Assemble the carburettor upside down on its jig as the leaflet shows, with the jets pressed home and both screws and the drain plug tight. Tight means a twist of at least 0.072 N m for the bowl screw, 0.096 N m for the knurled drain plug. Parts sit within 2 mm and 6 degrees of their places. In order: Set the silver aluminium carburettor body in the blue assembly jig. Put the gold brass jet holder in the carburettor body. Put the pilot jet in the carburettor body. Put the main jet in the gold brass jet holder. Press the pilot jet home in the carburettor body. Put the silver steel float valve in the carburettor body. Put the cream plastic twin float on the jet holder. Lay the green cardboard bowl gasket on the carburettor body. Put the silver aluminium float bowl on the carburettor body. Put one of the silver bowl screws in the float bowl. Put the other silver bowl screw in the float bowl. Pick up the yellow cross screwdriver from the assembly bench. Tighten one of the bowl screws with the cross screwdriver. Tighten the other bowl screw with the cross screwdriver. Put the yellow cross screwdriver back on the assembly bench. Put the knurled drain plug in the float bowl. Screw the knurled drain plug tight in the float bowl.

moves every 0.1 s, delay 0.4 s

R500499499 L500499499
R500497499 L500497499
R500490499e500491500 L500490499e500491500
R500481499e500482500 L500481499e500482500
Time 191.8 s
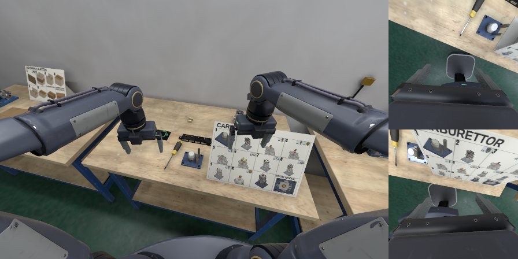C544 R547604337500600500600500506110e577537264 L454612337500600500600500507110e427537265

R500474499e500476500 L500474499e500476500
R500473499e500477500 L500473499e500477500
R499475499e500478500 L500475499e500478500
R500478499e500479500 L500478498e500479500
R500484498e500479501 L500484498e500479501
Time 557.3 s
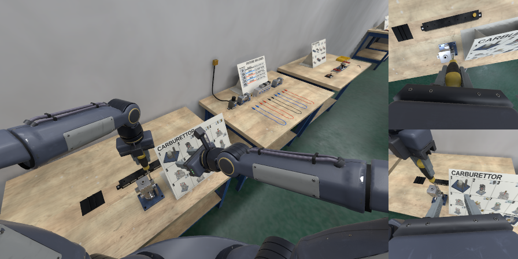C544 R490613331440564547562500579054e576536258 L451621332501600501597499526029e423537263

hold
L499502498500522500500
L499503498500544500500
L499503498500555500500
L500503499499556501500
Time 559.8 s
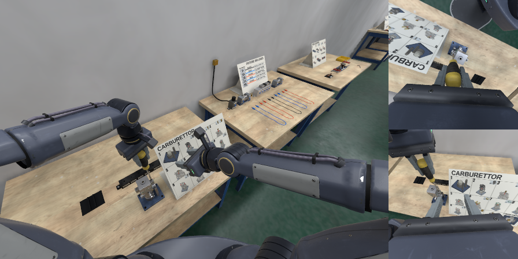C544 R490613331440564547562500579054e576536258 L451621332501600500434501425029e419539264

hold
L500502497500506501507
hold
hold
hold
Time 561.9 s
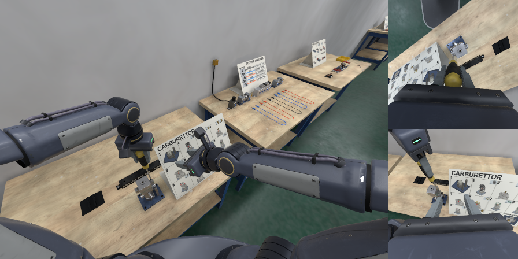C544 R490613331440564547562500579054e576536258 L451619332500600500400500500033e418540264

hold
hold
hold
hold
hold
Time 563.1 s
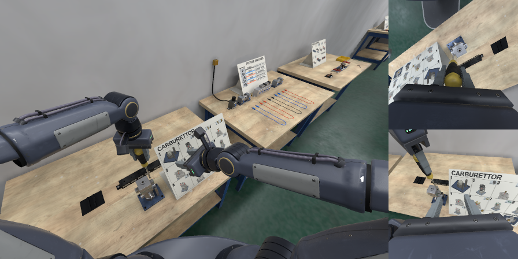C544 R490613331440564547562500579054e576536258 L451615332500600500400500498033e418539263

L474499484500481501500
L475499484500481500500
L474499485500482500500
L473500486500482500500
L472501487500481500500
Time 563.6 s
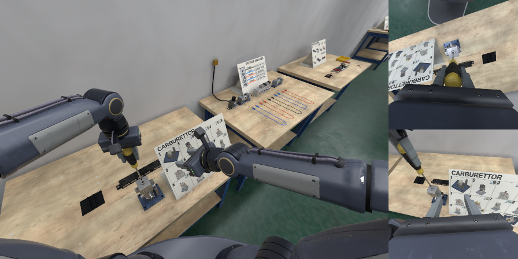C544 R490613331440564547562500579054e576536258 L443611327500600500405500469033e419538254

L473502488500481500500
L473502489500481501500
L473501489500482501500
L473501489500482500500
L473501489500482500500
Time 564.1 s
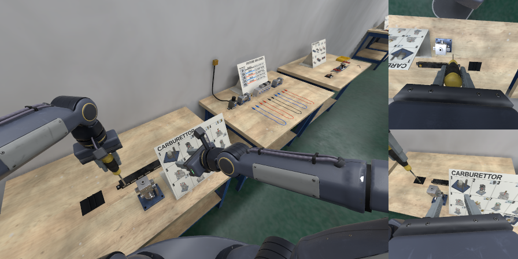C544 R490613331440564547562500579054e576536258 L429611320500600500420500440033e421537243

L476501491500484500500
L482500493500488501500
L489499495500492501500
L493499497500492500500
L497500498500478500500
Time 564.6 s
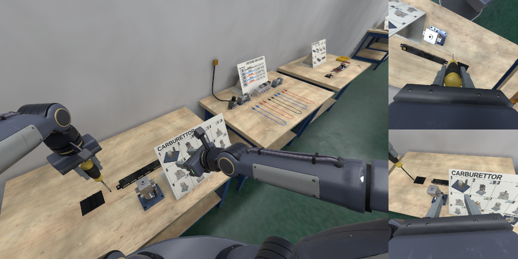C544 R490613331440564547562500579054e576536258 L415612314501600500444500417033e423537238

R499499498 L500500499500461500500
R491500496502499502500 L501499499500452500500
R481501493503498505500 L501499499500450500500
R471501490504497508500 L500500499500452500500
R464500487505496509500 L500500499500453500500
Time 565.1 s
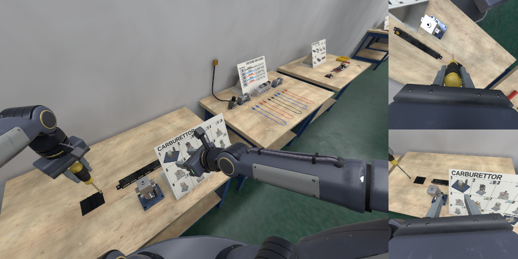C544 R490613331440564547562500579054e576536258 L409613313500600500466500406033e423536238

R459500485506496510500e468493512 L501499499500452500500
R458500485507496511500 L501499499500452500500
R457500483507496512500 L501499499500450500500
R458500485507496511500 L500499499500450500500
R458499485507496511500 L501499499500449500500
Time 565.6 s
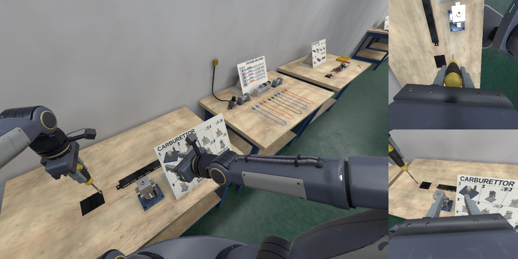C544 R479614327432556548558501581054e571535263 L408613312500600500549500413033e424536238

R458499485507495511500 L500499499500449500500
R458502485507495512500e448507513 L501499499500448500500
R458504486506496511500 L501499499500450500500
R459507488506496511500 L501499499500450500500
R459508488507496511500 L501499499500449500500
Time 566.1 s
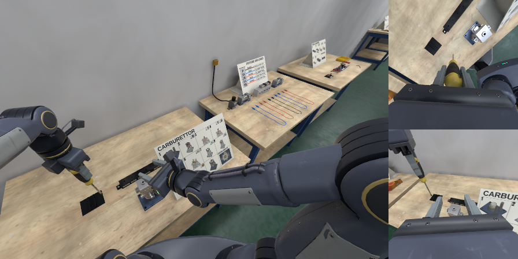C544 R457614320420536548552502585054e550533270 L409613312500600500598500482033e424536238

R460510489507495512500 L501499500500449500500
R460510488507495511500 L501499499500450500500
R466509490506496510500 L501499499501449500500
R475507491504497508500 L502499499501449500500
R485504494503498505500 L502498499500450500500
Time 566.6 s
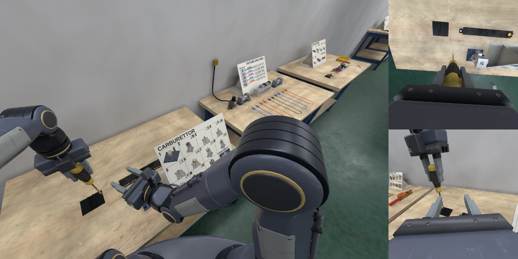C544 R435617314412514545545502589054e522540276 L409613312500600500575500566033e425536238

R490502496502499503500 L502498499500451500500
R495500497 L502499499500465500500
L501499498500484500500
hold
L501499499
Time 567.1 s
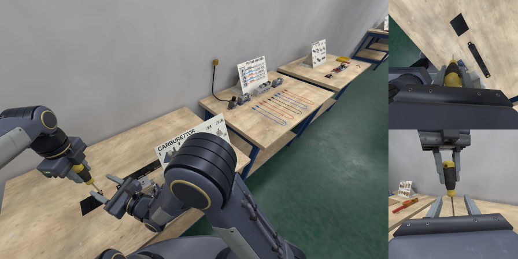C544 R419621309408497540540500592054e503551280 L409613312500600500495500600033e425536238

hold
hold
hold
R501500499500500501500
hold
L502499499
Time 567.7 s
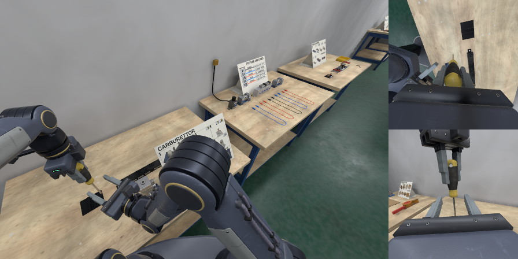C544 R417621309408495539539500592054e502552280 L409613312500600500464500593033e425536238

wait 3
R495498502
R488498505
R484498506
R485498506
R485498506
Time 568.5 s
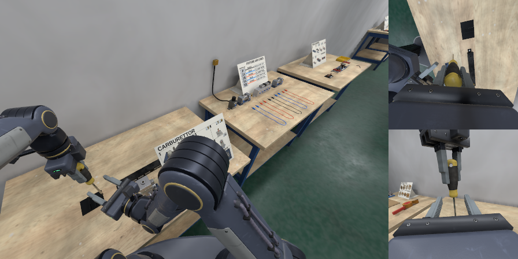C544 R417622309408495539539500592054e501553280 L409613312500600500464500593033e425536238

R486498505e493504498
R491499503
hold
hold
hold
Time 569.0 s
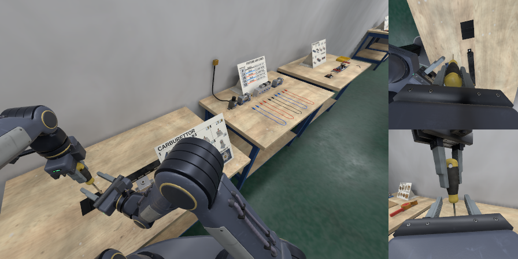C544 R410621312408495539539500592054e499555281 L409613312500600500464500593033e425536238

hold
hold
hold
R502499499
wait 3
R501499498500500500460
R501499498500500500460
R501499498501500500460
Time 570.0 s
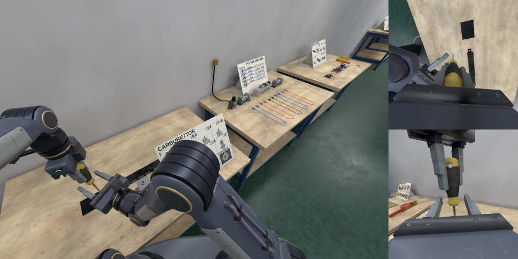C544 R407621313408495539539500592054e498556281 L409613312500600500464500593033e425536238

R502499499
R502499499500500500460
R501499499500500500467
hold
R501499499
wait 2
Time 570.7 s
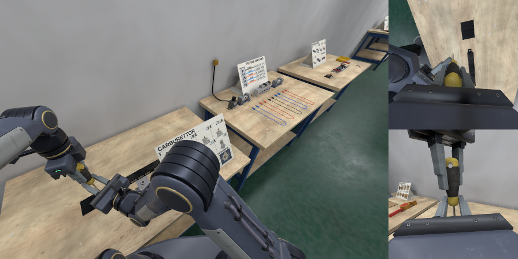C544 R408621313408495539540500592026e498555281 L409613312500600500464500593033e425536238

hold
hold
L502499499500500500517
hold
hold
hold
L501499499
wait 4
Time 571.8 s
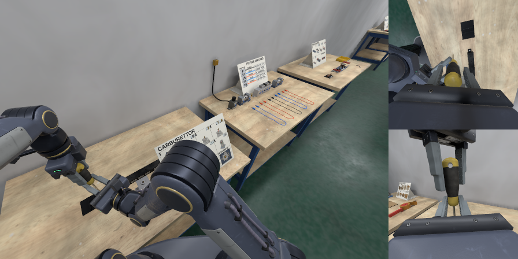C544 R408621313408495539539500592025e498555281 L409613312500600500464500593050e425536238

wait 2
Le495502498
hold
Le494502498
hold
Le494502498
hold
Le494503498
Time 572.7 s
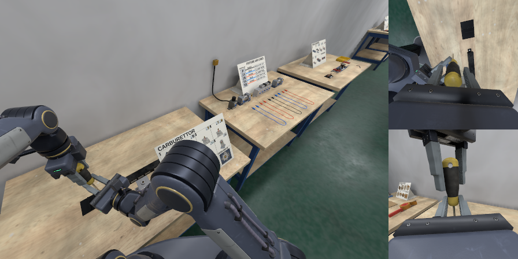C544 R408621313408495539539500592025e498555281 L409613312500600500464500593050e424536238

hold
Le493502498
hold
Le493503498
R501499499 L501493499500501501500
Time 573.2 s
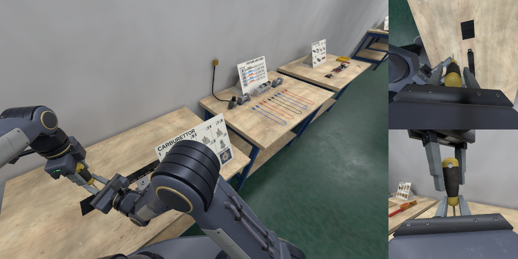C544 R408621313408495539539500592025e498555281 L409613312500600500464500593050e421537237

L502483499500504501500
L501472499500506500500
L501464499500507500500
L501464499500509500500
L501469499500512500500
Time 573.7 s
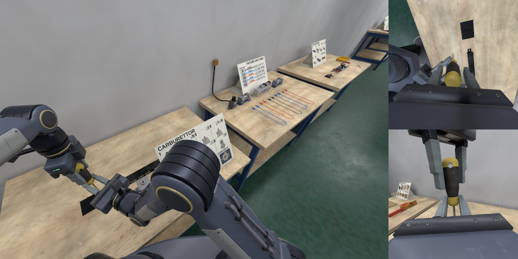C544 R408621313408495539539500592025e498555281 L409611312500600500465500594050e419539236

L501479500500515500500
L501489500500518500500
L502497499500519500500
L501498499500520500500
L501498499500520500500
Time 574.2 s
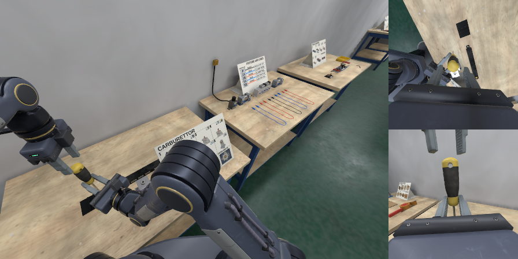C544 R408621313408495539539500592025e498555281 L409595313500600500482500598050e418539235

L501498499500520500500
L502498499500520500500
L501497499500520500500
L501497499500519500500
L501498499500520500500
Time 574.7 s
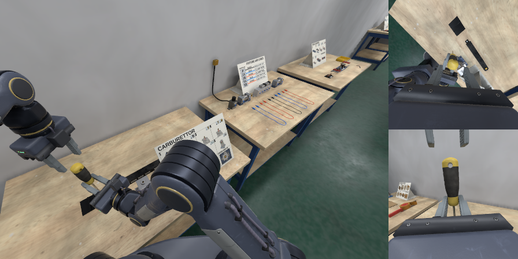C544 R408621313408495539539500592025e498555281 L409593313500600500516500599050e418539235

Re496499491 L502498499500514500500
Re491499478
Re487500470
Re486502467
Re486504467
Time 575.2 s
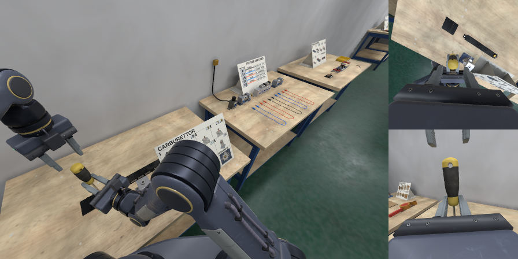C544 R408621313408495539539500592025e498555281 L409592313500600500549500587050e418539235

Re487506466 L501500499500501500500
R502502499498501498500e493503475 L501499499500507500500
R502507500496503494500 L501498499501514501500
R502512501493505491500 L501497500501518501500
R502517501491506488500 L501498500500520500500
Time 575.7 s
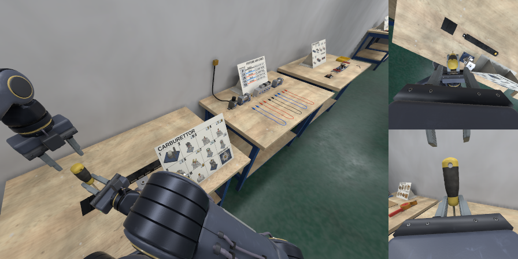C544 R408621313408495539539500592025e492556267 L409592313500600500551500586050e418539235

R502519500490506486500 L501498500500520500500
R503519500489506485500 L502498499500520500500
R503519500489506485500 L502497499500520500500
R503520500490506485500 L501497499500520500500
R503520500490506485500 L501498500500520500500
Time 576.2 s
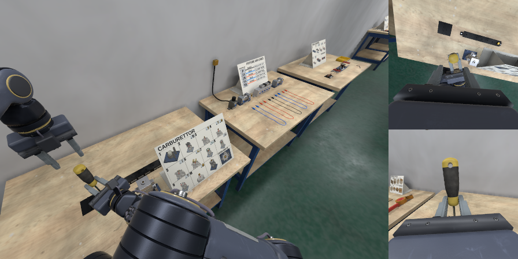C544 R408627314412512545546503589025e492555259 L409592313500600500572500569050e417539235

R504519500490506486500 L501498500500520500500
R505519500489507486500 L501497500500520500500
R505519499489507485500 L501497499500520500500
R504518499490506485500 L501498499500520500500
R504519499490506485500 L501498499500520500500
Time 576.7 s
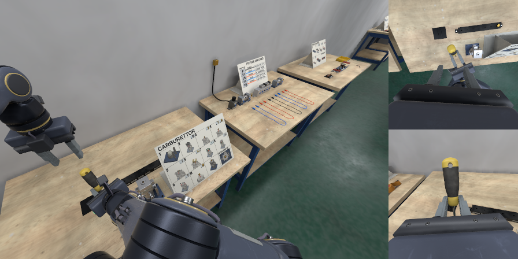C544 R409638314424543549556506583025e495553256 L409591313500600500592500539050e417539236

R505519499490506486500 L501498500500519501500
R505518499490506486500 L502497500500519501500
R506517499490506486500 L502497500500520500500
R507517499490507486500 L501498499500519500500
R508521499489507487500 L501498499500519500500
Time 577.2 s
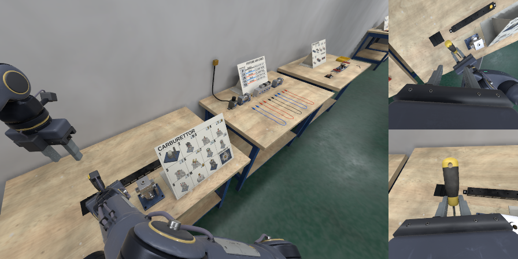C544 R410648314445570546567504574025e491556250 L409590314501600500600499505050e417539236

R509527500487508488500 L501498499500520500500
R510530500487508490500 L501497500500520500500e496502500
R511533500486509490500 L501498500500520500500
R512533500486509491500 L501498500500520500500
R512533500486508491500 L501498499500519500500
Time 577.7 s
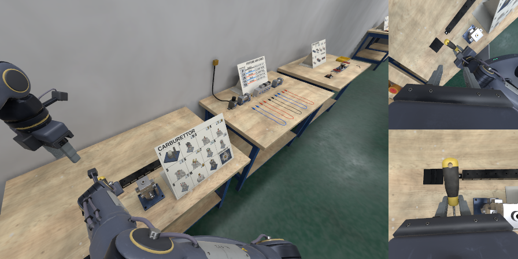C544 R413658314469588536575500566025e484564250 L409589314500600500595500470050e417539236

R511532500488507492500 L502497499500519500500
R509533500490506493500 L501498499500519500500
R506531499494504496500 L501498499500517500500
R503525499 L501498500501513500500
R501517499 L502498499501509500500
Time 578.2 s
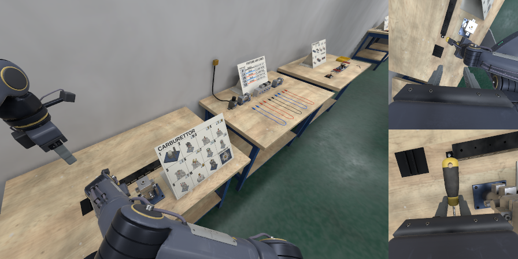C544 R419675314489598516585501553025e477574262 L409589314500600500579500439050e416540237

R501511499 L501499499500506500500
hold
R501501499 L501499499
R501499499
hold
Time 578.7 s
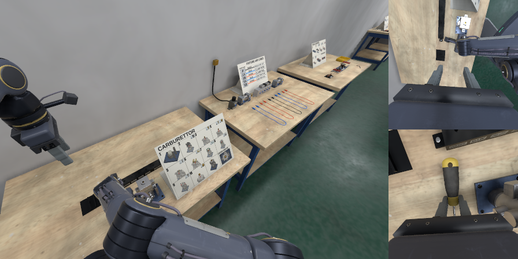C544 R420689315495599509587500549025e473584269 L409588314501600500562500421050e416540237

hold
R501500499
R500502500
R500503500
R500502500
hold
R501500499
hold
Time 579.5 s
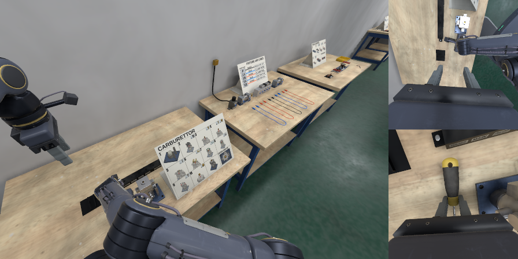C544 R420690314495599509587500549025e473586269 L409588314501600500561499421050e416540237

hold
R501500499500500500525
hold
hold
hold
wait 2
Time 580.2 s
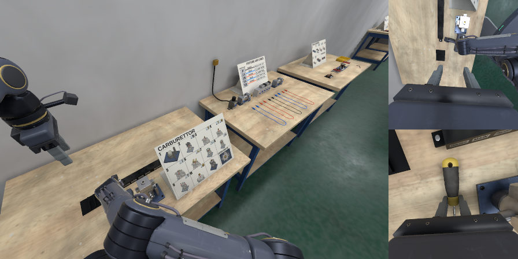C544 R420691315495599510587500549025e472586269 L408588314501600500561499421050e416540237

hold
hold
hold
hold
R502488498 L502499499500500501497
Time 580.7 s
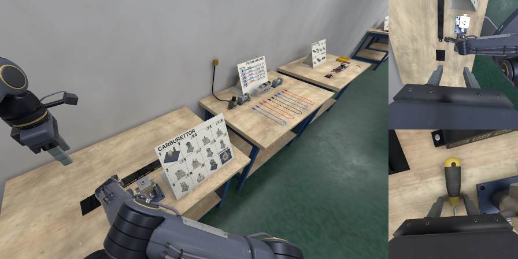C544 R420691315495599509587500549050e472586269 L409588314501600500561499421050e416540237

R503475497
R503460496
R503453495
R503449495 L501499499501500500497
R504450495e512476489
R506450492 L501499498500500500497
R509451488
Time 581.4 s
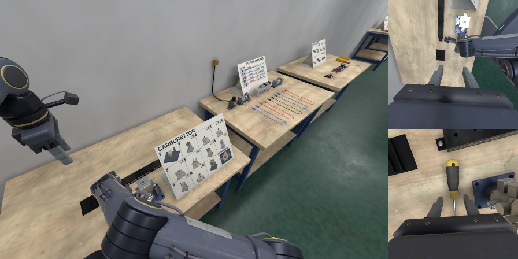C544 R421680314494599509587500549050e475580267 L409588314500600500561500421047e416540237

R515455482 L501499499500500500497
R522459478
R529464477 L502499499500500500497
R535468481499501499500
R540472490498503499500e534471494
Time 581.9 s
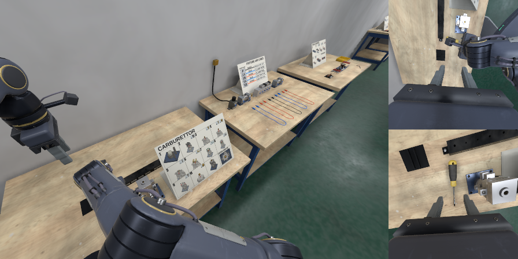C544 R423655310494599509587500549050e483566261 L409588314500600500561500421038e416540237

R543474499498504499500
R546476505498505498500
R546477507498505498500 L501501500
R546477509498505499500 L501509504500500500503
R546477509498505499500 L502518509
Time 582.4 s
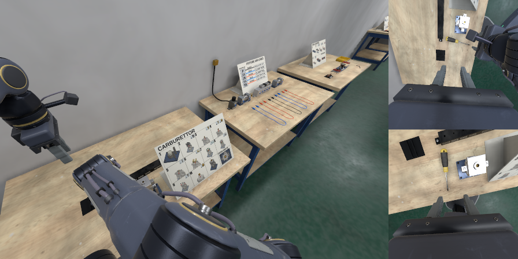C544 R440638302495600508588501547050e498550253 L409588314500600500561500421035e416540237

R546477509498505498500 L503530515
R546477509498505498500 L503537519
R546477509498505498500 L503542521501500500503
R546478509498505499500 L503542521501500500497
R547478510498505499500 L503543520
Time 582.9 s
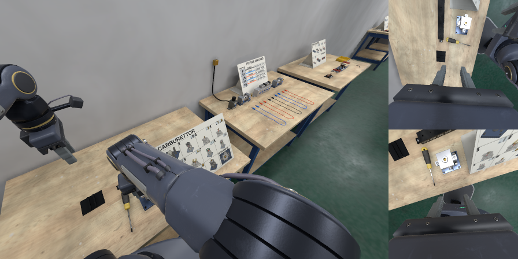C544 R463626306497600505592501539050e516539254 L409593317500600500561499421035e417539239

R547481511498505499500e531495501 L504541520
R547483513498505499500 L505541521
R547486514499504499500 L506541522
R547490517500504499500 L508541522
R547492518500504499500 L510540522
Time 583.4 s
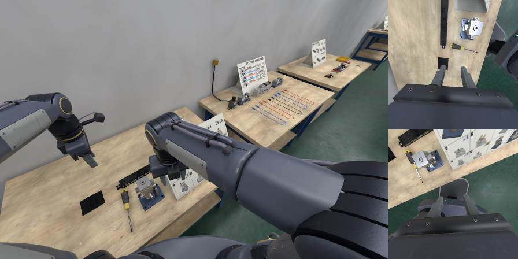C544 R486615311499600501595501531050e535533255 L410615328501600499561499420038e423536252

R547493518500504499500 L511539523
R548493519500505500500e522501502 L513539524501500500503
R547493519500504500500 L515538524
R546492518500504499500 L515537522
R547492518501504499500 L515538523501500500497
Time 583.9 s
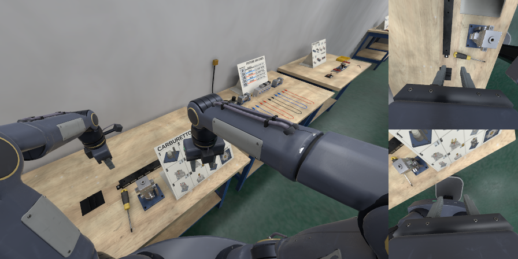C544 R510609320500600500597500524050e551532256 L413637339501600499561499421035e429538272

R546492517501504499500 L515538523
R540493514500504500500 L513532519
R530494511500503500500 L510524514
R520496507 L506516509
R511497504500501499500 L504509506
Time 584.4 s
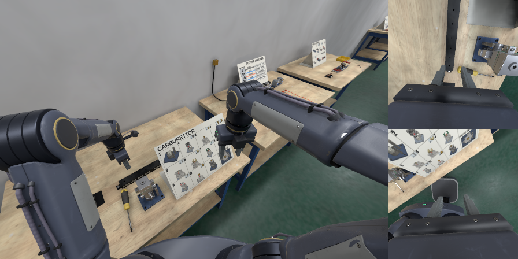C544 R533606330500600500599500516050e562533258 L420657352500600500561500421038e434546292

R505498501 L502504502500500500500
L501501500
hold
L500499499500500500503
hold
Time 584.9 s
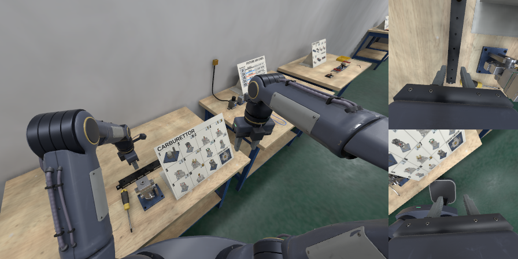C544 R545603334500600499599500512050e564533259 L424667358500600500561500421035e436554302

hold
L499499500500500500497
R499500499
L499499499
hold
hold
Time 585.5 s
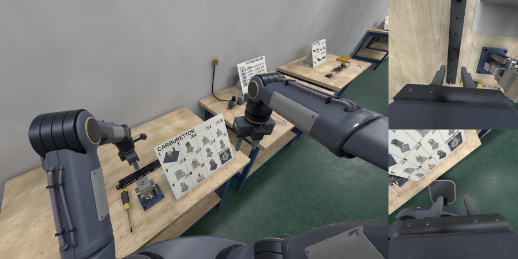C544 R545603334500600499599500512050e564533259 L424667358500600500561499421038e436554303

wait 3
L507501504501500500497
L514502509
L522504515
L526505518500500500497
L529505521
